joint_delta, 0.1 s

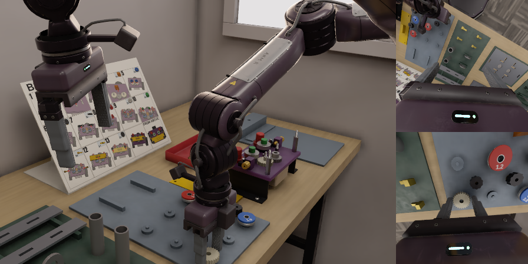R joints 81 -10 -117 70 -63 0 -7, 422 92 23, 0 0 -100, -2 -100 0, 47. L joints 132 43 -137 90 -70 37 152, 523 287 304, -4 -14 -99, -36 92 -12, 110. Torso joints 850. Base. Camera 85 652 541, 51 -77 -38, -82 -57 3

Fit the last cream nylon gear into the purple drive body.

R500500500499500501499486 B500500500
